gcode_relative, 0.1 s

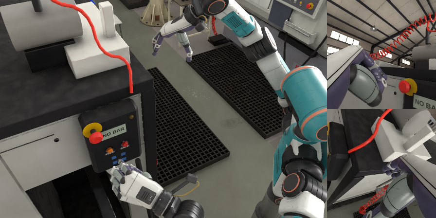R 504 16 1767, 0 0 -100, 100 0 0, 93, tips 15 -10 122, 21 103 119, 4 105 123, -13 105 119, -28 102 98. L 537 372 1647, 78 -58 -22, -53 -44 -72, 0, tips 21 -45 80, 18 -50 119, 6 -37 87, -9 -32 78, -19 -32 71. Camera 305 750 2262, 21 -69 -70, -96 -29 0

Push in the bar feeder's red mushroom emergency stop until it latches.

T1 G91 G1 X-1.3 Y-2.0 Z0.0
T2 G91 G1 X15.0 Y-8.5 Z-5.9 A-2.3 B-2.7 C-0.1 S0.0
